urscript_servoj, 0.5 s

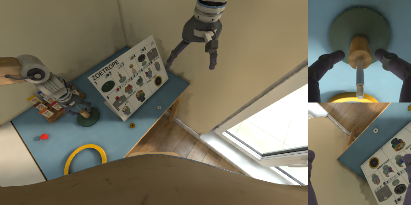R joints 124 8 -103 87 -84 33 77, 392 -118 1103, 0 0 -100, 0 100 0, 126, tips 0 -74 146, 0 74 147. L joints 86 49 -119 92 -57 -4 -117, 371 383 803, 0 0 -100, 34 -94 0, 44, tips 0 31 146, 0 -30 146. Torso joints 536. Base. Camera 87 2 1388, 50 0 -86, 0 -100 0
servoj([2.1563, 0.1444, -1.7960, 1.5254, -1.4680, 0.5687, 1.3456]) # right
rq_move(0) # right
set_thumb([0.000, -0.074, 0.146]) # right
set_index([0.000, 0.074, 0.147]) # right
servoj([1.5088, 0.8522, -2.0847, 1.6009, -0.9950, -0.0710, -2.0473]) # left
rq_move(167) # left
set_thumb([0.000, 0.031, 0.146]) # left
set_index([0.000, -0.030, 0.146]) # left
set_torso([0.536])
set_base([0.000, 0.000, 0.0000])

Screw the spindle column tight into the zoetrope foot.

servoj([1.4114, 0.8777, -1.9201, 1.5799, -1.0834, -0.1177, -1.0063]) # left
set_thumb([0.000, 0.030, 0.146]) # left
set_base([0.000, 0.000, 0.0001])
